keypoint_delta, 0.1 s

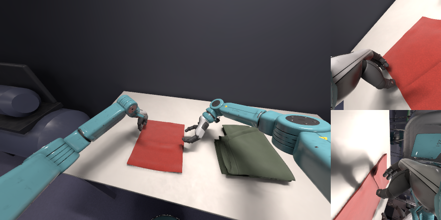R 116 512 360, -69 69 22, -27 5 -96, 44, tips 15 17 124, 21 76 125, 4 77 125. L -137 517 429, -4 98 -20, -22 -21 -95, 44, tips 15 -17 124, 21 -76 125, 4 -76 125. Base. Head 0 42. Camera 1387, 0 67 74, 100 0 0

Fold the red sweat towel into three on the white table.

R507498500489484510500502500t500500500i500500500m500500500 L498496502497501498501502507t500500500i500500500m500500500 B500500500
